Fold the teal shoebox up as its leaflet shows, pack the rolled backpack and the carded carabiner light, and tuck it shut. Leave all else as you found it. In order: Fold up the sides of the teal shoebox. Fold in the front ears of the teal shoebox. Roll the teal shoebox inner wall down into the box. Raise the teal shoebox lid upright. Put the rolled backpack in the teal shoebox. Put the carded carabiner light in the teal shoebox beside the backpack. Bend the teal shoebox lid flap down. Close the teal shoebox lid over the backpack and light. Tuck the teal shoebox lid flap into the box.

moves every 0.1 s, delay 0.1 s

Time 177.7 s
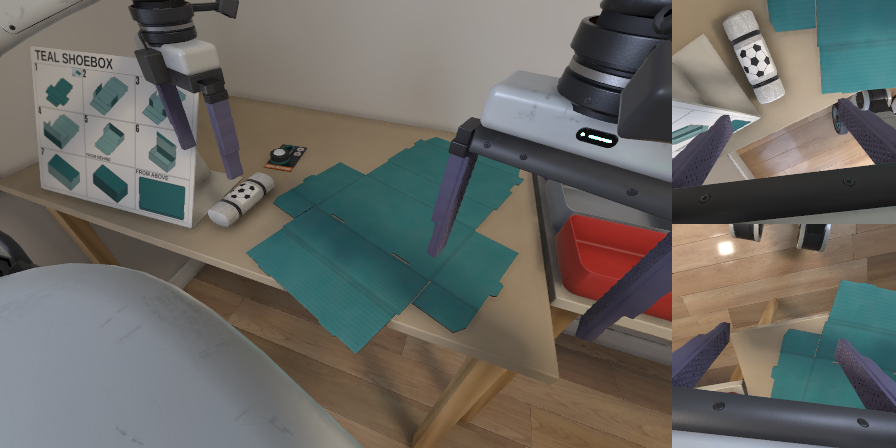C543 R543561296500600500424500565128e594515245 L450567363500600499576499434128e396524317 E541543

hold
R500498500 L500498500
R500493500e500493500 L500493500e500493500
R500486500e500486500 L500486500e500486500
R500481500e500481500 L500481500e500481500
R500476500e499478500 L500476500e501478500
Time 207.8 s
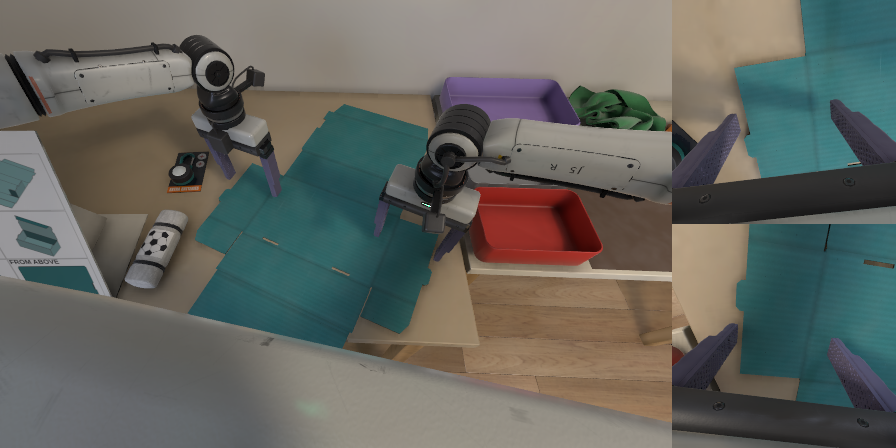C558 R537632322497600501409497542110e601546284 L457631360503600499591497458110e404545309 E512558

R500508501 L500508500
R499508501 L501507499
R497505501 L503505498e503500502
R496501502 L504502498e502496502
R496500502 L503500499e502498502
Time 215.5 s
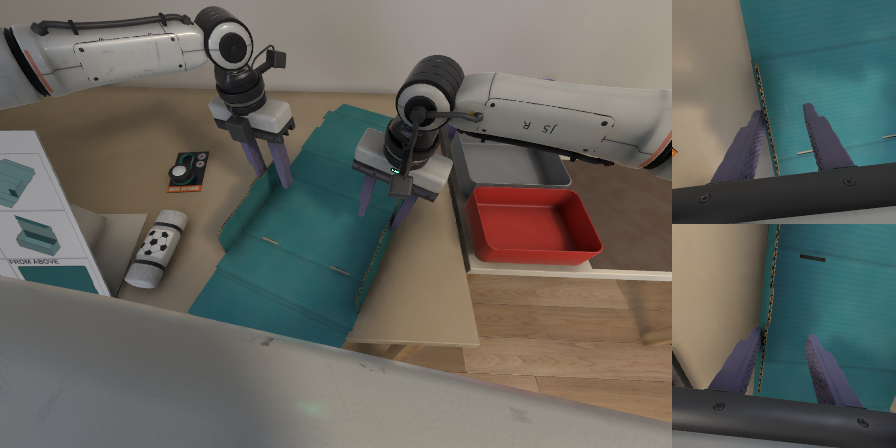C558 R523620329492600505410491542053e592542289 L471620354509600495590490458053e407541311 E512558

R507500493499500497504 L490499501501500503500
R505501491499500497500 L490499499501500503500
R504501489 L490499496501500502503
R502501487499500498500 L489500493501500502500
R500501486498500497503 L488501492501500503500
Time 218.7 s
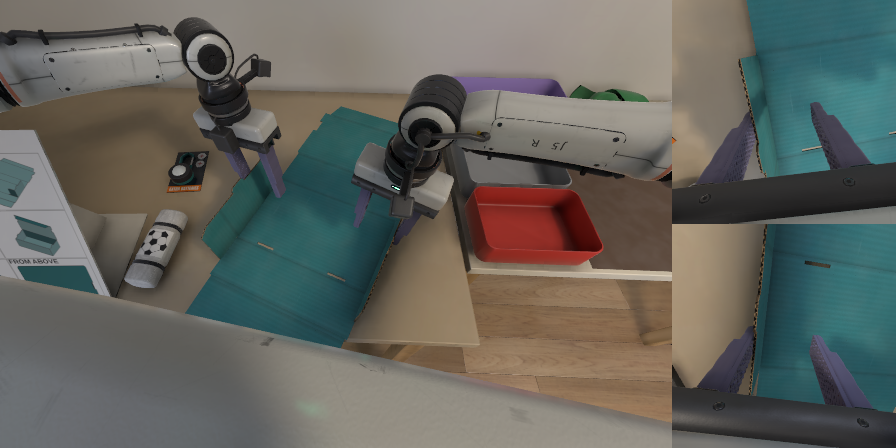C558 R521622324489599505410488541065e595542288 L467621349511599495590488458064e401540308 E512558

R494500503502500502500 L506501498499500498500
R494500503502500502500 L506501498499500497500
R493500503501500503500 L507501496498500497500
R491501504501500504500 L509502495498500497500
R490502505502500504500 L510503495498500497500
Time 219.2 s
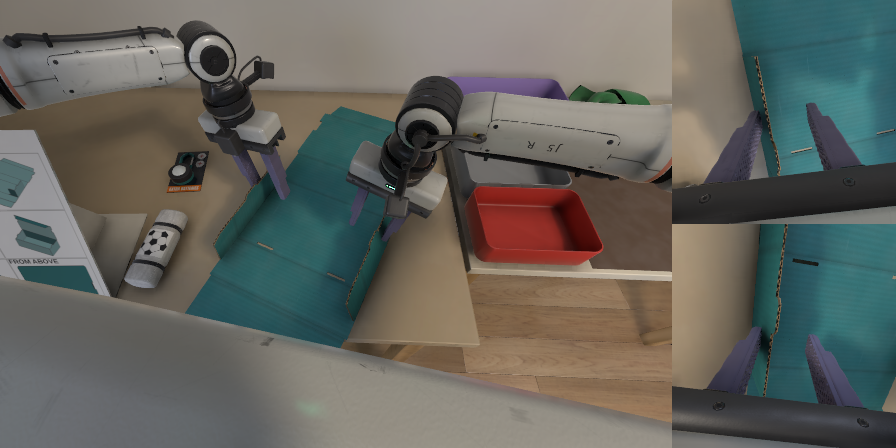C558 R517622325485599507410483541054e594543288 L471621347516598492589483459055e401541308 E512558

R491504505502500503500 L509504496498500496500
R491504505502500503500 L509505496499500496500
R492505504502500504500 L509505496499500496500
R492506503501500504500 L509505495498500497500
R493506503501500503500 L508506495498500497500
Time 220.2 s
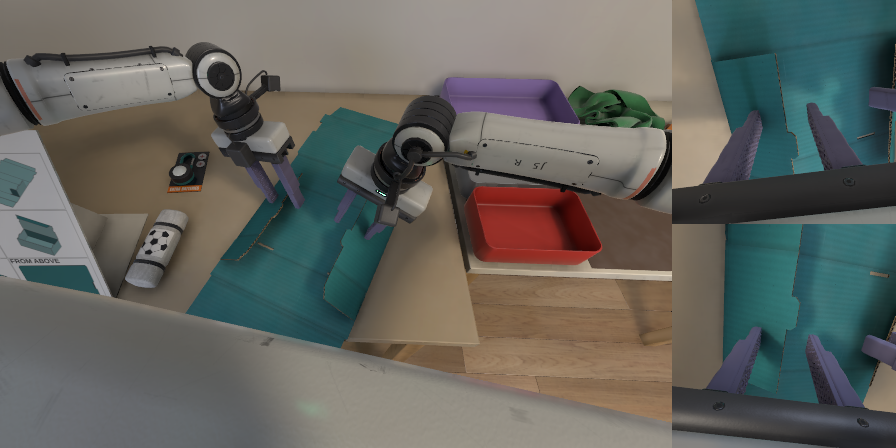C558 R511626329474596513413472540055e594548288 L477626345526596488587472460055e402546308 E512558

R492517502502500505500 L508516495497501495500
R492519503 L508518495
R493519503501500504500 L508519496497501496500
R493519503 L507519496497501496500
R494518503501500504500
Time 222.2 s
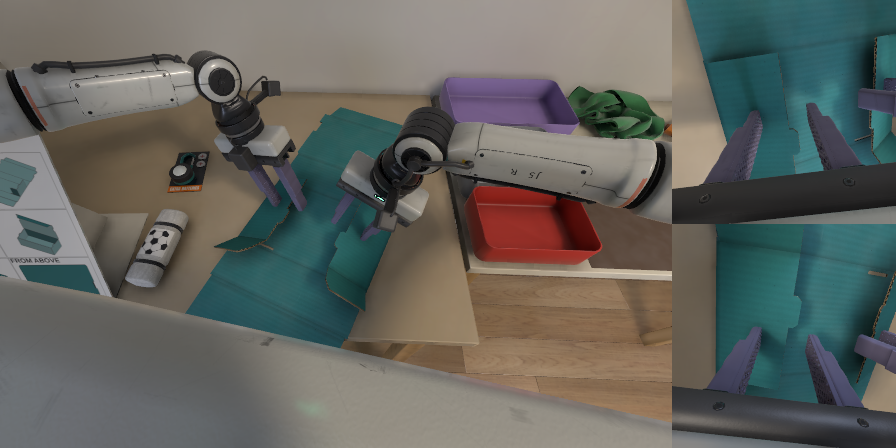C557 R509628330471595514414468539054e594551288 L479627344529595487586468461055e402547308 E512558

hold
hold
hold
hold
hold
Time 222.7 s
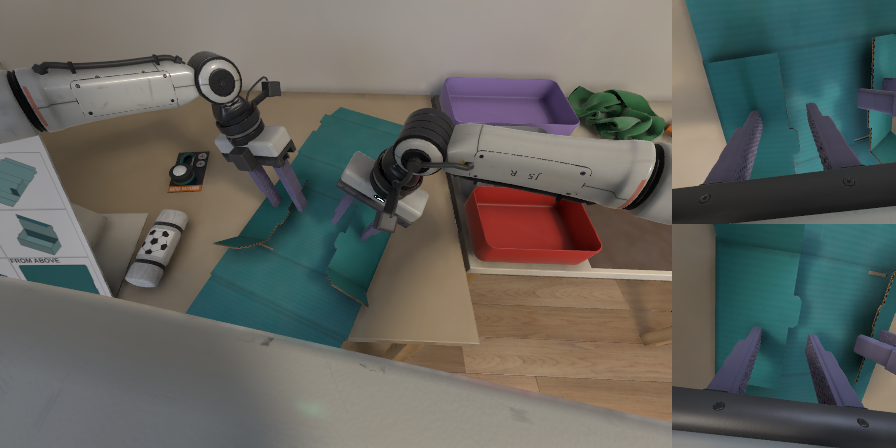C557 R509629330471595514414468539054e594551288 L479628344529595487586468461055e402548308 E512558

hold
hold
hold
hold
hold
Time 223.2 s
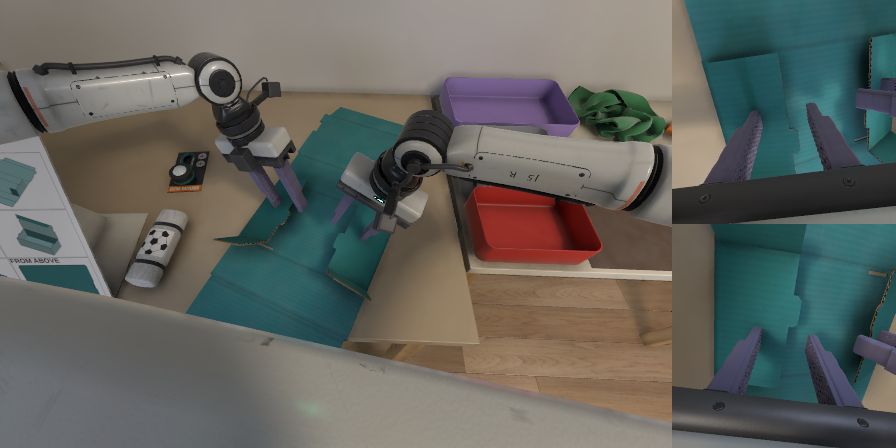C558 R509629330471594515414467539054e594551287 L479628344529595486586468461055e402548308 E512558

hold
R498509501
hold
hold
hold
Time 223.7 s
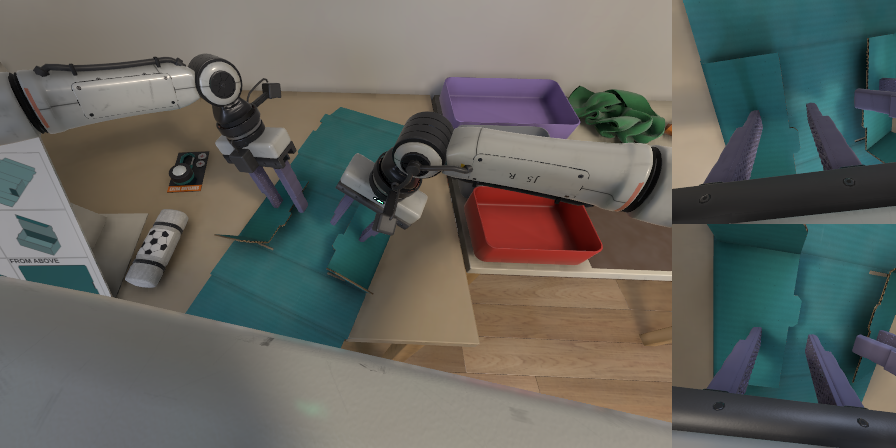C558 R509629330470594515414467539054e594551287 L479628344530595486586467461055e402548308 E512558

hold
hold
R499504500500500501500 L502506499499501499500
R500501500499500499500 L501502499500501500500
R501498499499500498500 L500498500501500501500
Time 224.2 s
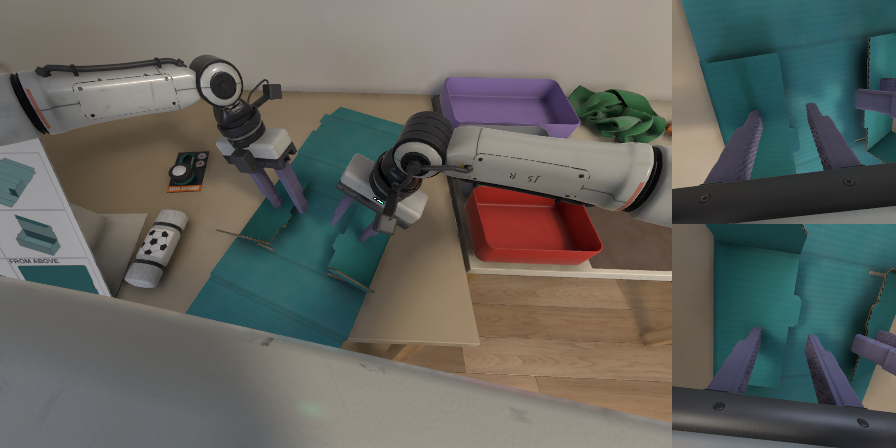C558 R509629330471595514414468539054e594551287 L479629343529595486586468461055e402548308 E512558

R502494498499500498500 L498495501501500502500
R503492498499500498500 L497493502501500503500e501491502
R504492498499500498500 L495493502501500503500
R505492497499500497500 L494493503501500502500
R507493497498500497500 L493494504501500503500
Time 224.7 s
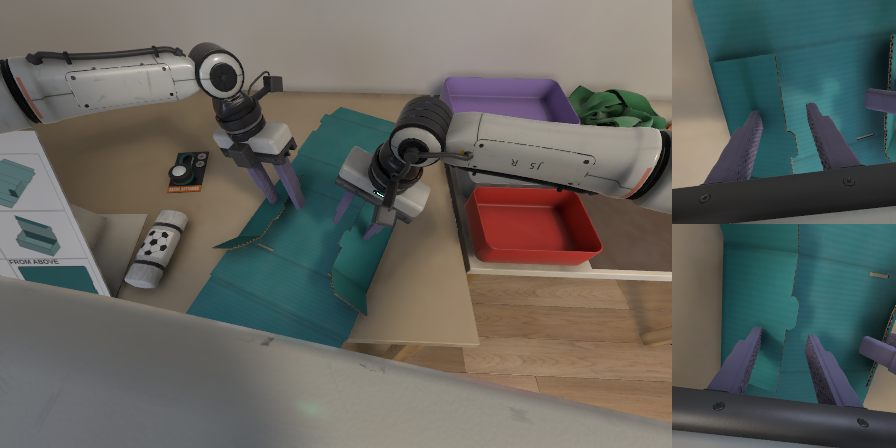C558 R510625328476596512412473540054e593548288 L478625344524596488588473460054e402545308 E512558

R507495496498500497500 L493494504502500503500
R508496496499501497500 L493496503502500503500
R509497496499500497500 L492496503501500503500
R509497497498500497500 L491496504501500503500
R509498497498500497500 L490497505501500503500
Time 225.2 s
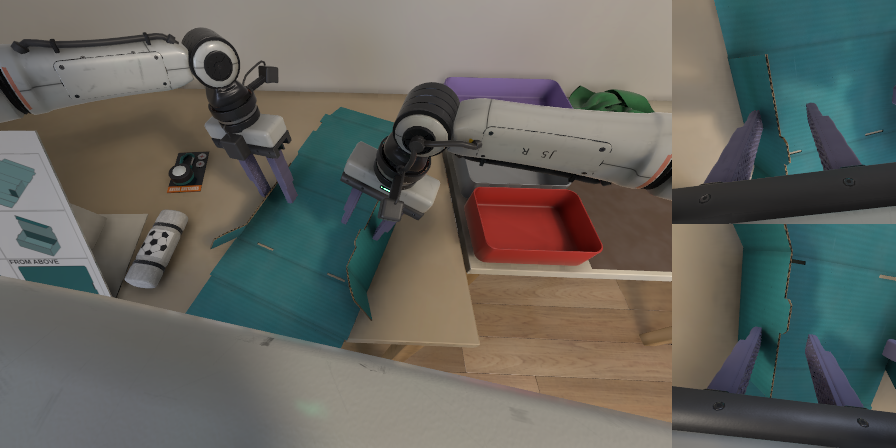C558 R515622326481598509411479541054e594545288 L473622346519598491589479459054e402543308 E512558

R510498497499500496503 L490499505501500503500
R512499495498500495500 L489500505502500505500
R512500494497500494508 L488501506503500507508
R512501495497500494500 L490501506503501506500
R510501495497500495506 L491500505503500505514
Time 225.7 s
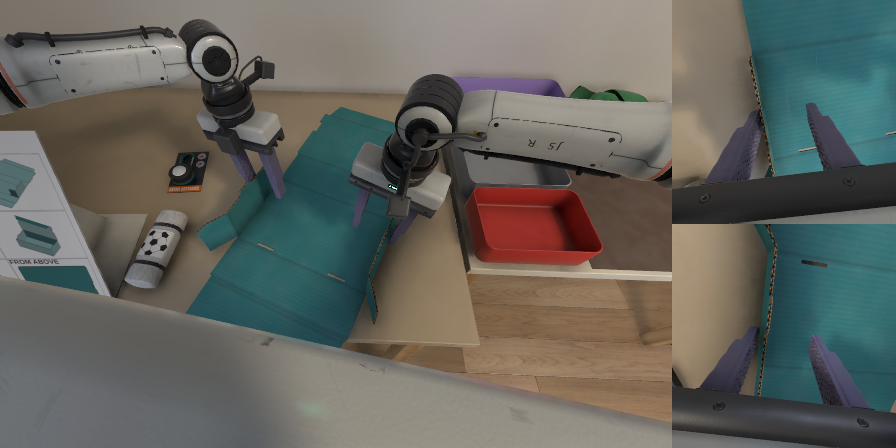C558 R521622324490599505410489541062e594542288 L467622349509599495590489458054e401541308 E512558

R509500495498500495500 L491500504502500504500
R509500496498500496504 L491500504502500504518
R508501497498500496500 L492500504502500504500
R507501498498500496500 L494500502502500504500
R505500499 L495500502
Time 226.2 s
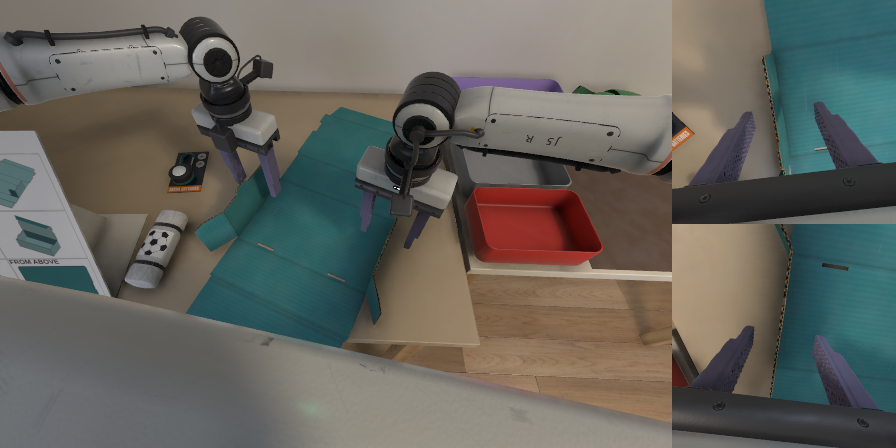C558 R526622321499600501409498542072e593541289 L463621351502600499591498458072e402540308 E512558

R504500499 L496500502
hold
hold
hold
R498501496500499500500 L498501497499501500497
R496501492499498500496 L496501493499502500496
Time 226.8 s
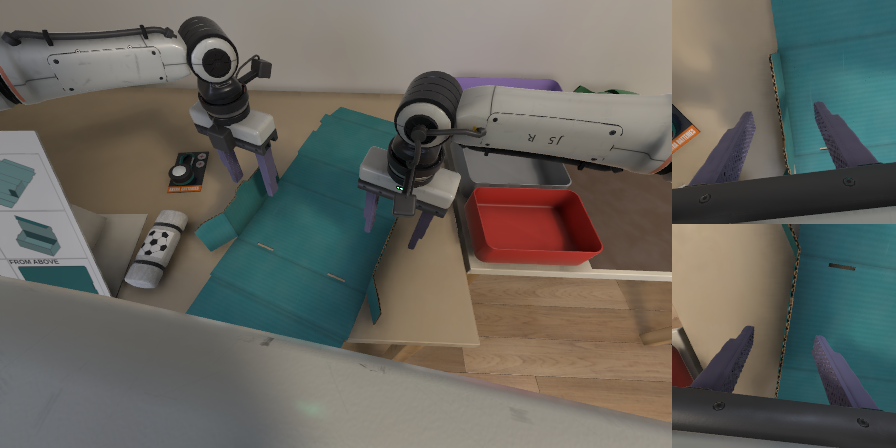C558 R527622321500600500409500542072e594540289 L461621351500600500591500458072e401540308 E512558

R493500488498496501500 L494500487498504501500
R491500483498495501500 L493500483498506501500
R490501479498494501500 L491500480497507501496e491497494
R490501476497492502500 L489500479496508501500e491495494
R490500477496492502496 L489500480496508501496
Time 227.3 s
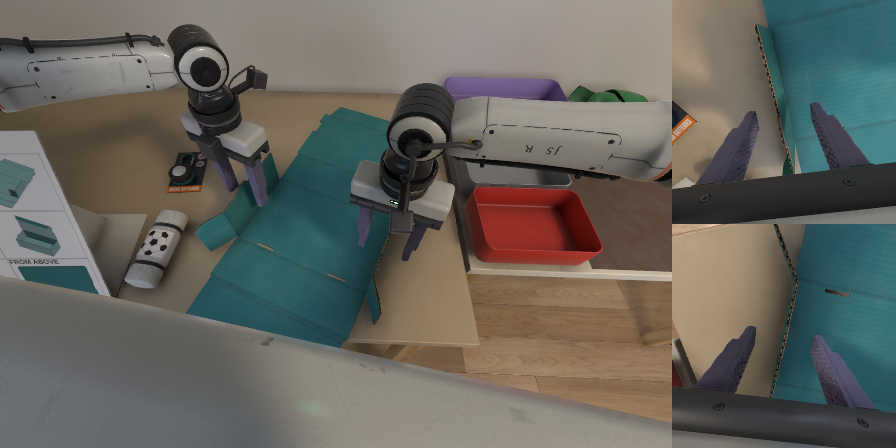C558 R523622313499600498406499534068e593541289 L458621344499600496587499450064e397539305 E512558

R492500479497493502500 L489501480496508501500
R492500480497493502496 L489501482497508501496
R493501481497492502500 L489501484497508502500
R494502482497489501496 L490501486497510502496
R495502484496488499500 L491501487498512502500
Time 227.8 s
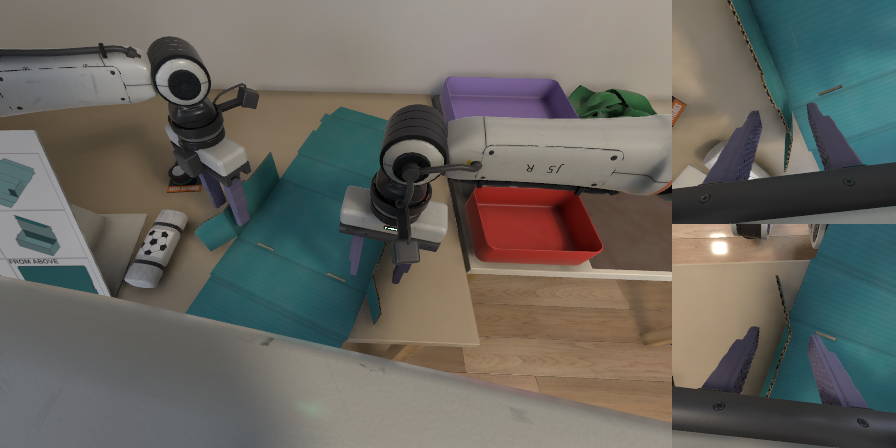C558 R519622301496600492402497520060e593543288 L452621334496599491578498437056e392538301 E512558

R497502484496487499496 L490501488498512503496
R498502485497487499500 L490501490498512504500
R499501487497489499496 L491501492499511503496
R500500489497490499500 L491500493499509502500
R501500492498492499496 L493500495499506502496
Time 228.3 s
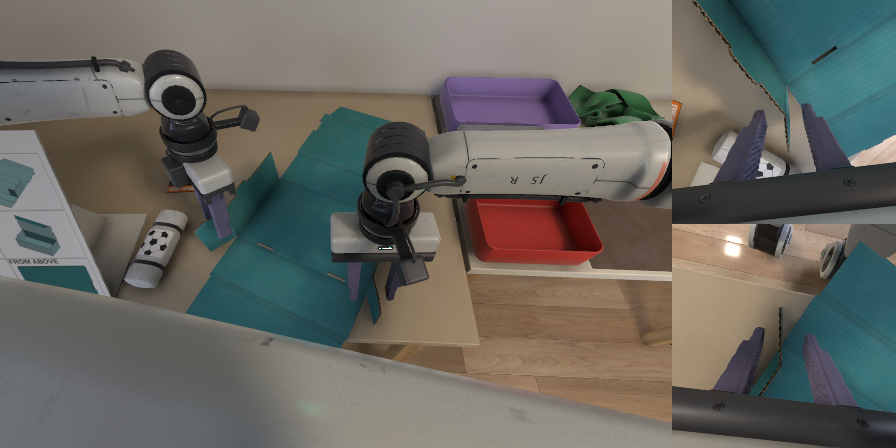C558 R517622293500599485400499496048e590543290 L447622327488599489562499421044e390538300 E512558

R501500496499495500500 L496501497499504501500
R500500499500498500496 L499501499500503501496
L500500500500501500500
R500500500500500500496 L500500500500500500496
hold
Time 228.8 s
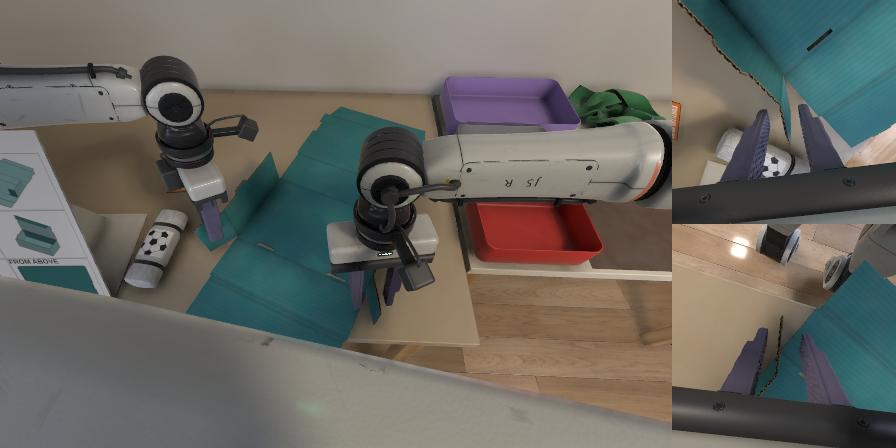C558 R518622291502599483401500488040e589543290 L445622326486598489555499417036e389538299 E512558

R500500500500500500496 L500500500500500500496
hold
R500500500500500500496 L500500500500500500496
hold
R500500500500500500496 L500500500500500500496
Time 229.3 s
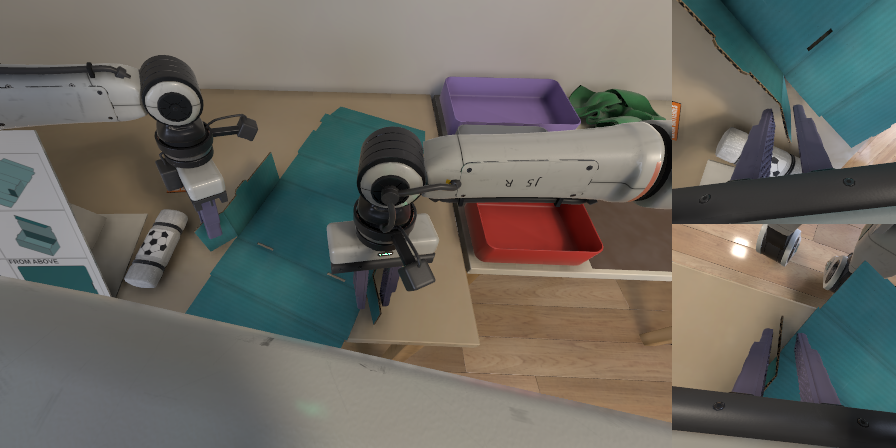C558 R518622291502599483401500488028e589543290 L445622326486598489556499417024e389538299 E512558

hold
R500500500500500500496 L500500500500500500496
hold
R500500500500500500496 L500500500500500500496
hold
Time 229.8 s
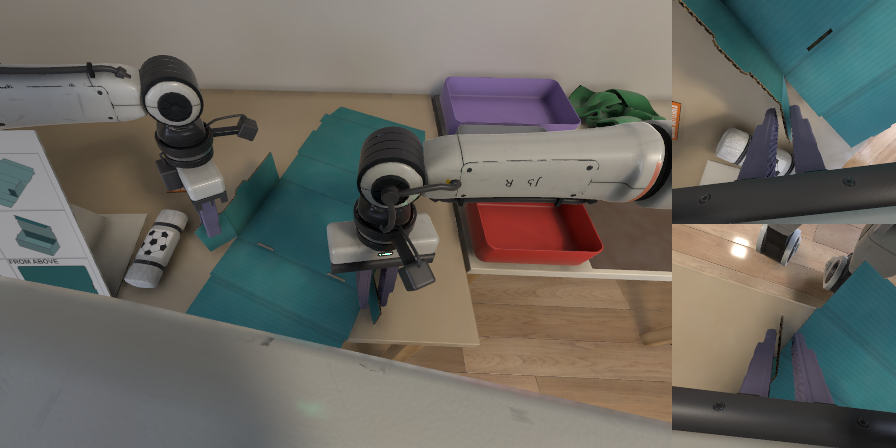C558 R518622291502599483401500488020e589543290 L445622326485598489556499417016e389538299 E512558

R500500500500500500496 L500500500500500500497
hold
R500500500500500500497 L500500500500500500497
hold
R500500500500500500497
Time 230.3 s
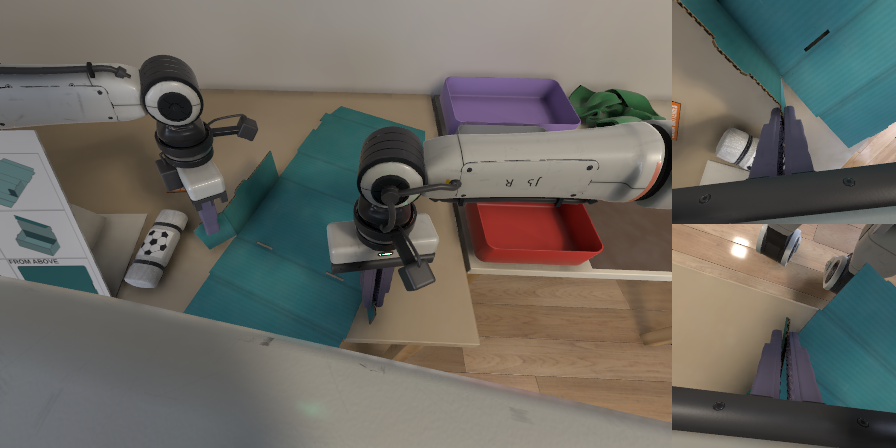C558 R518622291502599483401500488007e589543290 L445622326485598489556499417003e389538299 E512558

hold
L500500500500500500497
hold
hold
R500500500500503500500 L500500500500498500506
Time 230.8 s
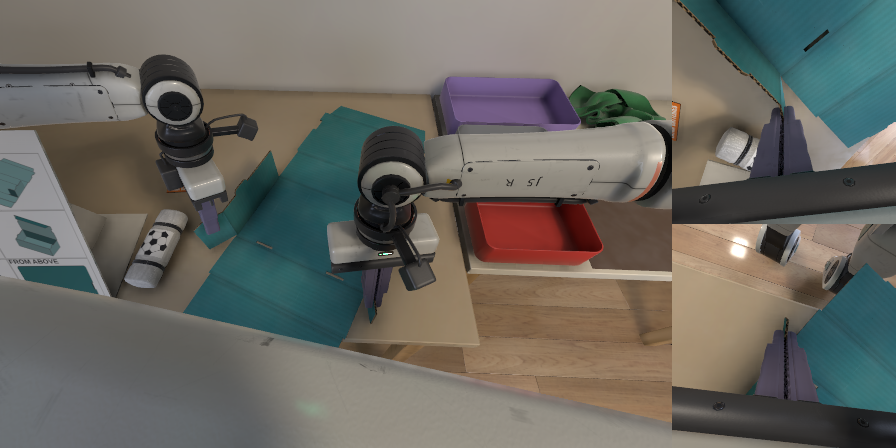C558 R518622291502599483401500487002e589543290 L445622326486598489556499417002e390538299 E512558

R499500500500506500500 L501500499500495500500
R498500499500509499500 L501500498501493500500
R497501499500511499500 L502500498501491500500
R497501500500512500500 L502500498500488500500
R497501500500514500500 L503500497500485501500
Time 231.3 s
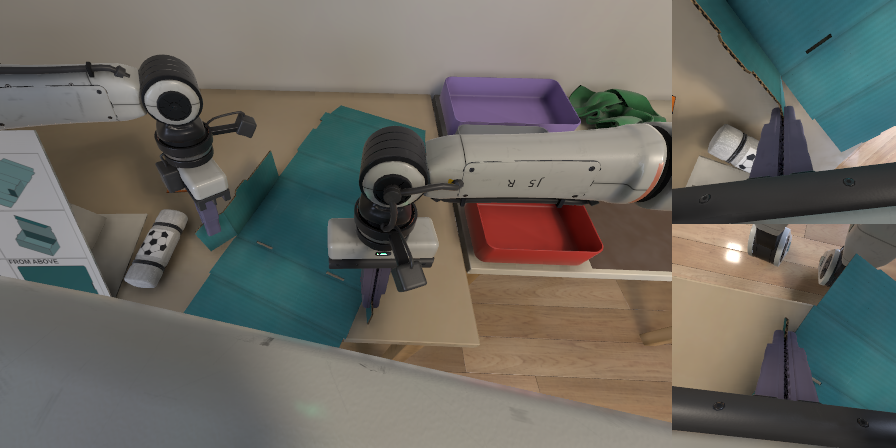C558 R517622291500599483400500500002e590544290 L445622325487598488564499423002e389538299 E512558

R497500501500516499500 L503500497500484501500e499497500
R496500501500517499500 L503500498500483500500
R495500501500517500500 L503500498500483500500
R495500501500517500500 L504500498501483501500
R496500502500518499500e500498500 L504500498501482501500
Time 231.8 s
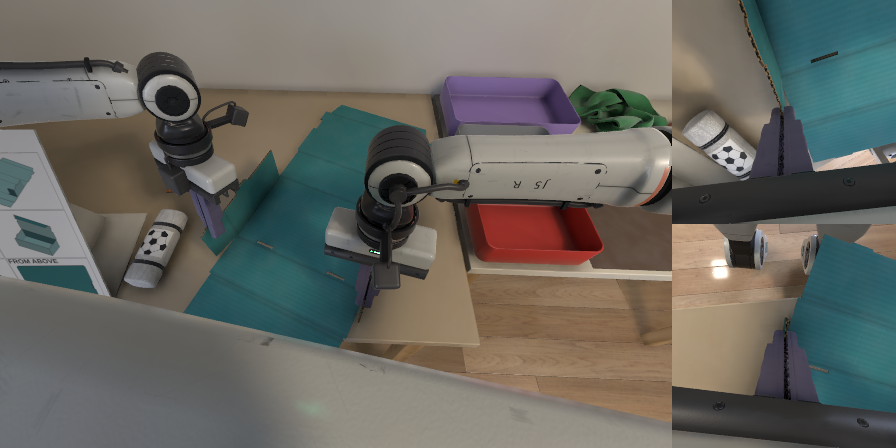C558 R514622291494598484405499530002e591545289 L447622324491598484584498446002e389538299 E512558

R496501502500518499500e500498500 L504500498500482500500
R496501502500517499500 L504500499500483500500
R497501501500517499500 L505500499501483501500
R497501502500517500500 L505500499501483501500
R497501503500518500500 L504500499500483500500
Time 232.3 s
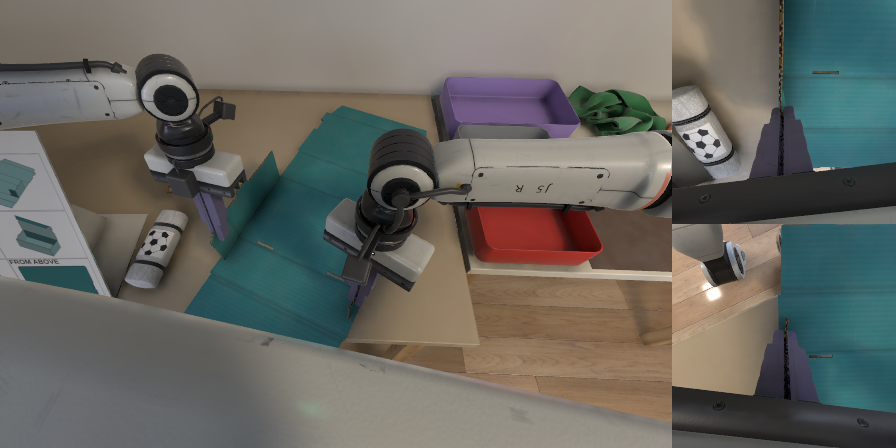C558 R511622292489599487420499559002e592546289 L450622322497598482597499477002e389539298 E512558

R497501503500518499500 L504500500500482500500
R498501504499517499500 L504500500501482501500
R498501504500517499500 L504501501501483501500
R498501504500518499500 L503501502501483501500
R499501504500518499500 L503501502500483500500
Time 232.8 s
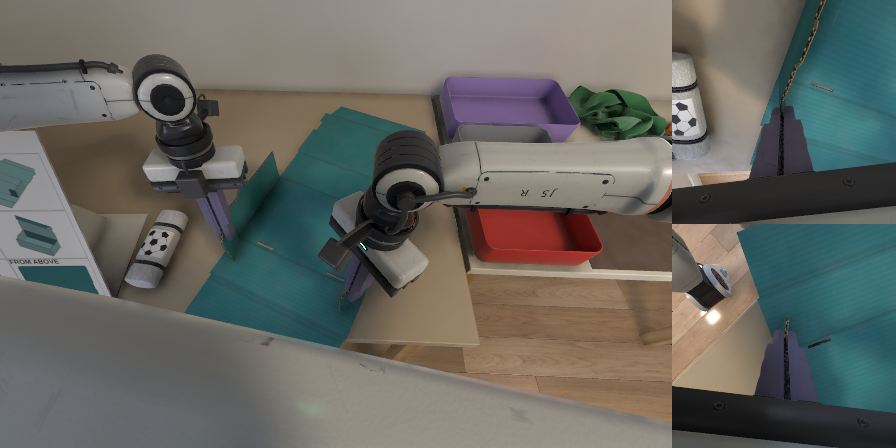C558 R509622294485598491443499582002e593547288 L453622322503598482600499510002e388539297 E512558

R499501503500517499500 L503501502500482501500
R500501503499517499500 L503501502501482501500
R500501504499518499500 L503501502501483501500
R501500504500518499500 L503501503500482501500e500498500
R502500504499518499500 L503501503500482501500
